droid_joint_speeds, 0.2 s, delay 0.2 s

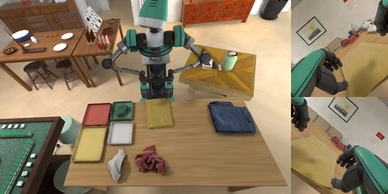R joints 68 53 -118 131 -31 -76 109, 397 -95 76, 53 9 -84, 83 14 54, 40, tips 15 19 124, 21 75 125, 4 74 126, -13 75 122, -28 77 109. L joints 36 54 -83 129 -35 -66 92, 408 79 78, 53 -10 -84, -83 15 -54, 40, tips 15 -20 125, 21 -75 126, 4 -74 125, -13 -75 122, -28 -77 109. Torso joints 289. Base. Camera 1206 -13 1108, -61 -8 -79, -1 100 -9

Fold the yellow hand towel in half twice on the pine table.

[-0.44, -0.24, -0.16, -0.46, -0.85, -0.38, 0.40, 0.58, 0.000, 0.000, 0.000, 0.000, 0.000, 0.000, 0.000, 0.000, 0.000, 0.000, 0.000, 0.000, 0.000, 0.000, 0.000, -0.34, -0.16, -0.21, -0.46, -1.14, -0.16, 0.62, 0.58, 0.000, 0.000, 0.000, 0.000, 0.000, 0.000, 0.000, 0.000, 0.000, 0.000, 0.000, 0.000, 0.000, 0.000, 0.000, 0.000, 0.000, 0.000, 0.00]
